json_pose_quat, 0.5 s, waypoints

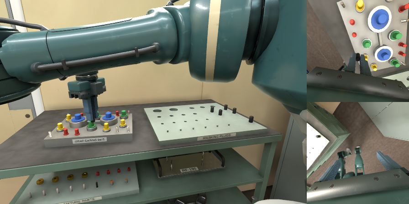R 341 -187 249, 0 0 -100, 0 -100 0, 110. L 127 573 97, 0 -1 -100, 100 -5 0, 13. Base. Camera -270 210 292, 90 33 -29, 34 -94 -1
{"right": {"position": [0.341, -0.187, 0.249], "rotation": [0.001, -1.000, 0.001, 0.000], "gripper": 0.110}, "left": {"position": [0.127, 0.573, 0.097], "rotation": [0.003, 0.723, 0.691, -0.001], "gripper": 0.013}, "base": [0.000, 0.000, 0.000]}

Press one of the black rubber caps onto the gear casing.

{"right": {"position": [0.341, -0.187, 0.248]}, "left": {"position": [0.075, 0.679, 0.094], "rotation": [0.002, 0.714, 0.700, 0.002], "gripper": 0.011}}
